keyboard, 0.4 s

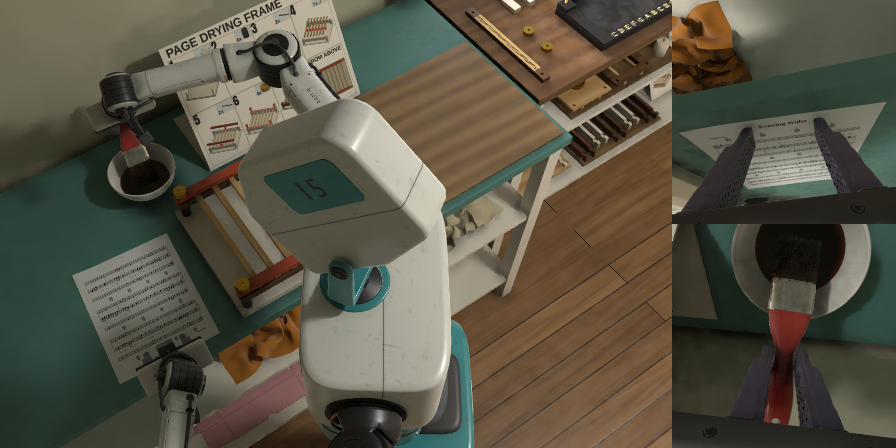R -484 1288 1100, -25 86 43, -87 0 -50, 23. L -360 1420 633, -32 76 56, -87 0 -50, 66. Base. Camera 1438, -1 84 55, 100 2 0

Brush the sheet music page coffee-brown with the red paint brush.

R> r17 x13
